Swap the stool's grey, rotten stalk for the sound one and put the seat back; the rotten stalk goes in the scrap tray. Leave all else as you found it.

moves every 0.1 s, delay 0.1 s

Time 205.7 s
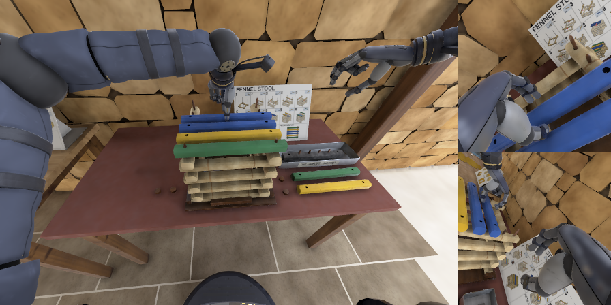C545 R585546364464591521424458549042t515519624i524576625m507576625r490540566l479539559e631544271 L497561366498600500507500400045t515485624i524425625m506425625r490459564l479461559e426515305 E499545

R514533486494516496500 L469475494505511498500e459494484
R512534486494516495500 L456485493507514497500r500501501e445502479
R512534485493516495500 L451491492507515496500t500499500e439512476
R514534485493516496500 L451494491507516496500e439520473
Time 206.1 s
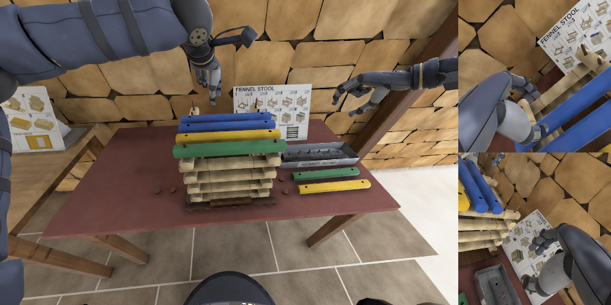C545 R591561358475595519436469570042t515519624i524576625m507576625r490540566l479539559e636548259 L483551364501600508491508401044t515483624i524424625m506424625r490460566l479461559e405516297 E499545

R516535486494516496500 L452494491507517496500e443522469
R516536486493516495500 L451494491506517496500
R515534485493516495500 L451493491506516496500
R514534486493516495500 L450494492507516496500
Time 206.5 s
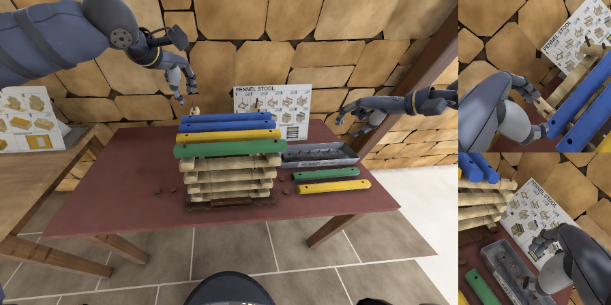C545 R598576352485598514453481586042t515519624i524576625m507576625r490540566l479539559e638550249 L462548360511598517467519407044t515483624i524424625m506424625r490460566l479461559e382526283 E499545

R514534487494516496500 L450494493507517496500
R514535487494516496500 L451494492507517496500
R514535487493516495500 L451494492507516496500e478520467
R513536489493516495500 L451494492507516496500
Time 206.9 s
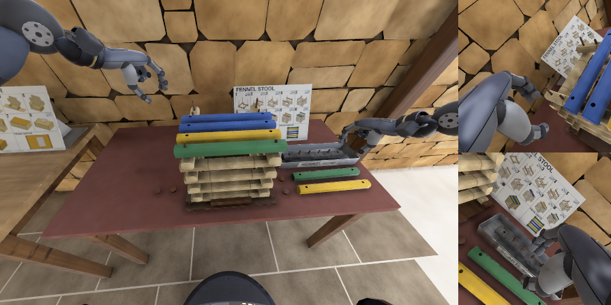C545 R605590346494600507475491596042t515519624i524576625m507576625r490540566l479539559e639552243 L441544357522595524448532421044t515483624i524424625m506424625r490460566l479461559e370537268 E499545

R510538492494515496500 L452494492507517497500
R508544494496509497500 L454496493507516497500
R506550494 L459496494506514497500
R505550496 L470497495504511498500
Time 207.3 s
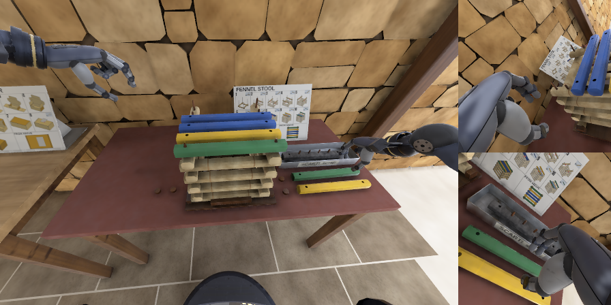C545 R609608342500600500491500600042t515519624i524576625m507576625r490540566l479539559e639553242 L421541354533591527433542439044t515483624i524424625m506424625r490460566l479461559e366543260 E499545

R502545498 L482498497503507499500
R500534499 L492500499
R500521500 L498501500500501500500
R500509500
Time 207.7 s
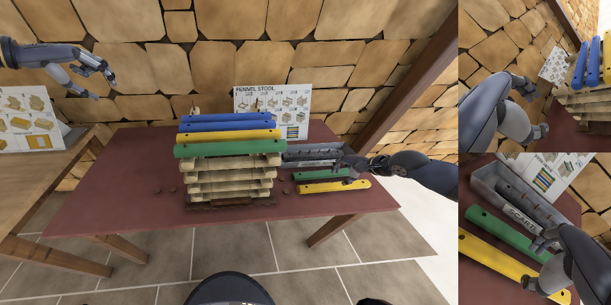C545 R610625341500600500491500600042t515519624i524576625m507576625r490540566l479539559e638554245 L414540353536589528429546447044t515483624i524424625m506424625r490460566l479461559e366544260 E499545

hold
R500501500
hold
R500502500
R501506499
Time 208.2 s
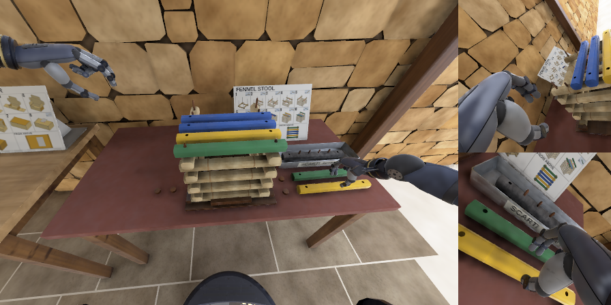C545 R610626341500600500491500600042t515519624i524576625m507576625r490540566l479539559e638554245 L415540353536589527429545447044t515483624i524424625m506424625r490460566l479461559e366544260 E499545

R501512498
R502520497500499500500
R502524498
R501520499
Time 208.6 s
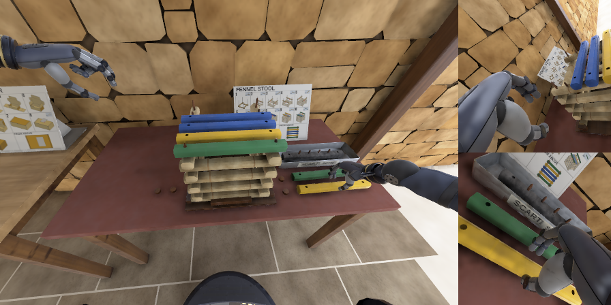C545 R611633340500600500490500600042t515519624i524576625m507576625r490540566l479539559e638555246 L415540353536589527429545447044t515483624i524424625m506424625r490460566l479461559e366544260 E499545

R500513499t500504500i500496500m500496500
R500507500500500500500t500512500i500488500m500488500
R500504500i500488500m500488500
Ri499487500m499487500
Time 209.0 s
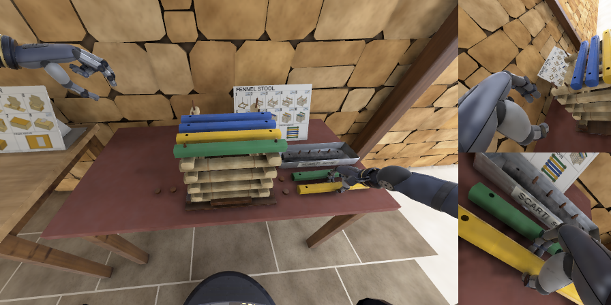C545 R611637340500600500490500600030t515523625i525569626m507569626r490540566l479539559e638556248 L415540353536589527429545447044t515483624i524424625m506424625r490460566l479461559e366544260 E499545

Rt501508498i499497499m499497498
Rt502518494i498495497m499495496r500500497l500501498
Rt503527491i498492496m500493495l501500497
Rt502524493m500491496r500500497l501500497
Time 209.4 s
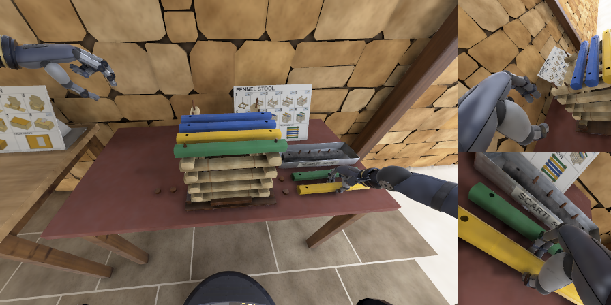C545 R611637340500600500490500600029t515525624i524569625m506569625r490540563l479539557e638556247 L415540353536589527429545447044t515483624i524424625m506424625r490460566l479461559e366544260 E499545

R500500500i499487497m499488496r500500497l501501497
R500497500m499488496r500500497l501500498
R500491500r500500497l500500498
R500483500t502523493r500500497l500500498
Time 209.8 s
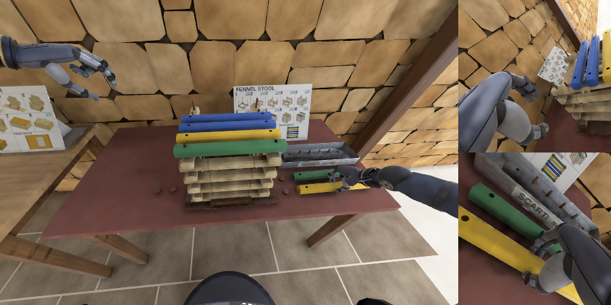C545 R611635340500600500490500600029t515525624i524568626m506568625r490540560l479539554e638555247 L415540353536589527429545447044t515483624i524424625m506424625r490460566l479461559e366544260 E499545

R500479500
R499482500
R499488500r500501498l500501499
R500494500
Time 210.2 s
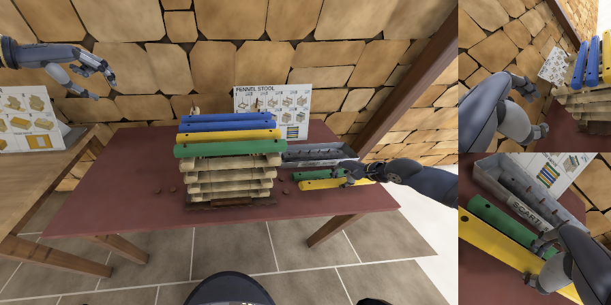C545 R611628340500600500490500600029t515525624i524568626m506568625r490540558l479540553e639554244 L415540353536589527429545447044t515483624i524424625m506424625r490460566l479461559e366544260 E499545

hold
Rr499501499l500501499
hold
R500500500
R500494500r500502499
R501485500
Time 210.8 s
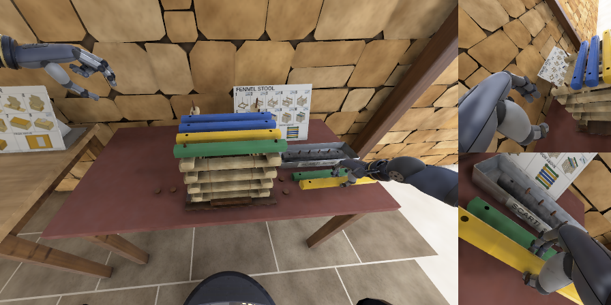C545 R611627340500600500490500600029t515525624i524568626m506568625r490542556l478541551e639554244 L415540353536589527429545447044t515483624i524424625m506424625r490460566l479461559e366544260 E499545

R500470500
R499457500
R500449500
R500446499
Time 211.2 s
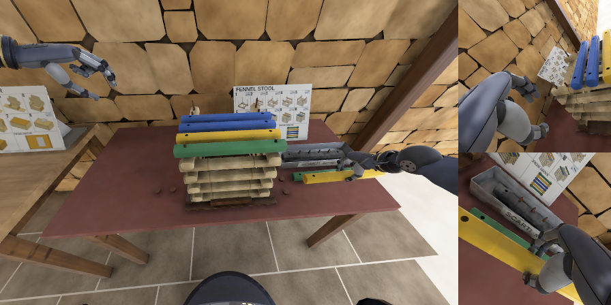C545 R611612340500600500490500600029t515525624i524568626m506568625r490543556l478541551e639552240 L415540353536589527429545447044t515483624i524424625m506424625r490460566l479461559e366544260 E499545

R500445499
R500445500
R500446501
R499447502
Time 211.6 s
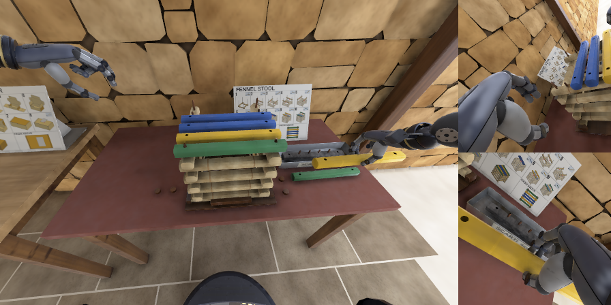C545 R611588340500600501490500600029t515525624i524568626m506568625r490543556l478541551e639551241 L415540353536589527429545447044t515483624i524424625m506424625r490460566l479461559e366544260 E499545

R495447503
R489448505
R478453509
R468460513e491486538
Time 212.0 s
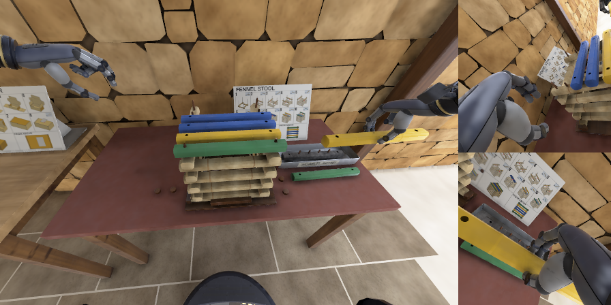C545 R607565342500600500490500600029t515525624i524568626m506568625r490543556l478541551e637549252 L415540353536589527429545447044t515483624i524424625m506424625r490460566l479461559e366544260 E499545

R459471517
R453481520
R449492521
R448498521
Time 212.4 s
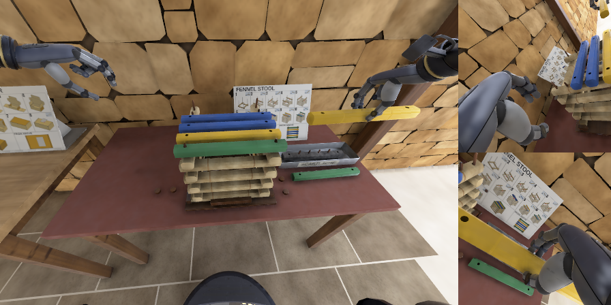C545 R589553349500600500490500600029t515525624i524568626m506568625r490543556l478541551e631543270 L415540353536589527429545447044t515483624i524424625m506424625r490460566l479461559e366544260 E499545

R448500521e479488537
R448500521
R448500520
R449501521500501500500
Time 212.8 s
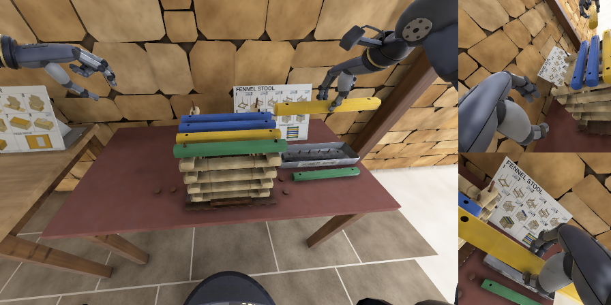C545 R566552358500600500490500600029t515525624i524568626m506568625r490543556l478541551e621538286 L415540353536589527429545447044t515483624i524424625m506424625r490460566l479461559e366544260 E499545

R449501522
R449501522
R449501521e463490529
R449501521e461489526
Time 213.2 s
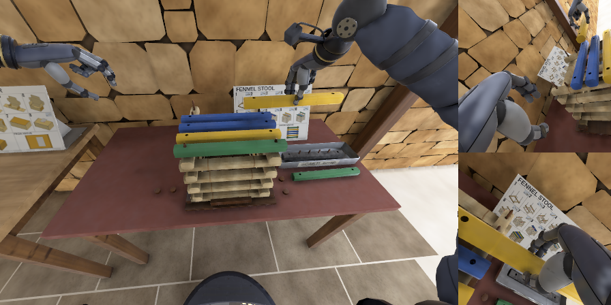C545 R544553367501600499491501600029t515525624i524568626m506568625r490543556l478541551e605534301 L415540353536589527429545447044t515483624i524424625m506424625r490460566l479461559e366544260 E499545

R449500521
R449501520
R448502518
R448503515
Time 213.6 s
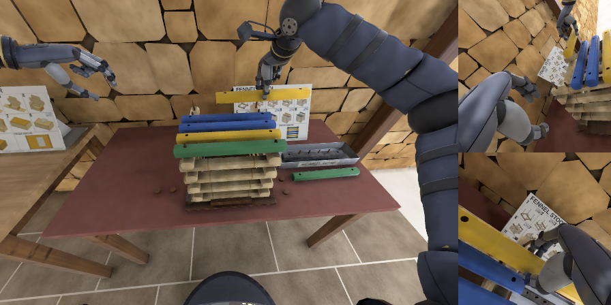C545 R522553376501600499491501600029t515525624i524568626m506568625r490543556l478541551e585531311 L415540353536589527429545447044t515483624i524424625m506424625r490460566l479461559e366544260 E499545

R449504508e456494512
R453506503e461495508
R465505500
R479504498
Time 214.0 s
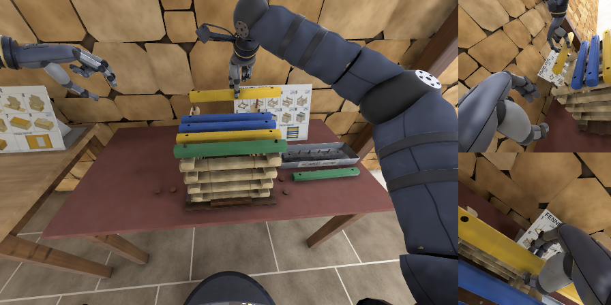C545 R500555380501600499491501600029t515525624i524568626m506568625r490543556l478541551e568530315 L415540353536589527429545447044t515483624i524424625m506424625r490460566l479461559e366544260 E499545

R491502499
hold
hold
hold
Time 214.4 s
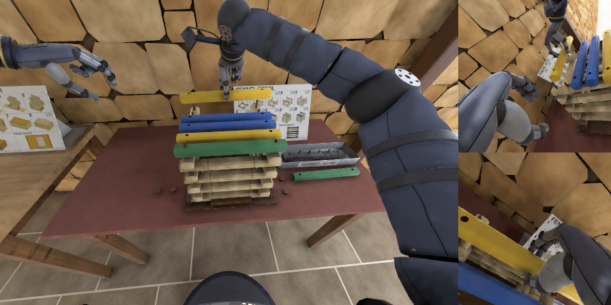C545 R497555379500600500491500600029t515525624i524568626m506568625r490543556l478541551e566530315 L415540353536589527429545447044t515483624i524424625m506424625r490460566l479461559e366544260 E499545

R500506498500501501500
R500512497
R501517497500500501500
R501518498500500501500
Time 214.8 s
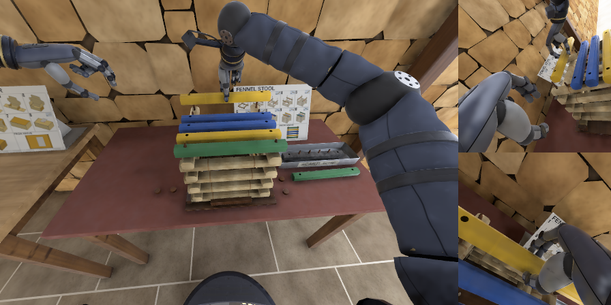C545 R497558379499600500492500600029t515525624i524568626m506568625r490543556l478541551e568532316 L415540353536589527429545447044t515483624i524424625m506424625r490460566l479461559e366544260 E499545

R500517499
R499514500
R500511500
R501509499
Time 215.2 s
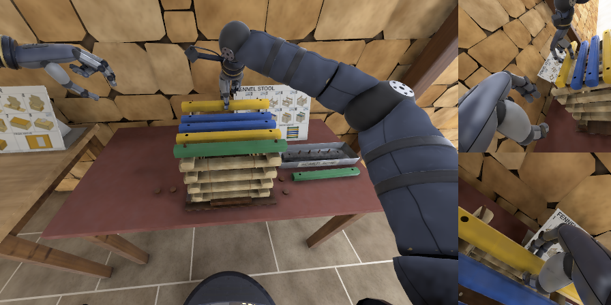C545 R496565378499600500492500600029t515525624i524568626m506568625r490543556l478541551e569536316 L415540353536589527429545447044t515483624i524424625m506424625r490460566l479461559e366544260 E499545

R501506499
hold
hold
hold
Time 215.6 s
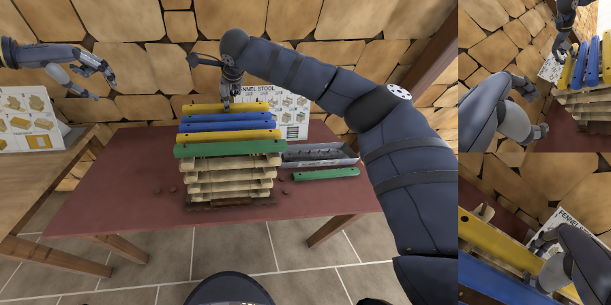C545 R497567378499600500492500600029t515525624i524568626m506568625r490543556l478541551e569536316 L415540353536589527429545447044t515483624i524424625m506424625r490460566l479461559e366544260 E499545

R500504500
R500507500
R500508500
R500507500t502517495i498490497m500492497
R500505500t501506499i499497499m500497499
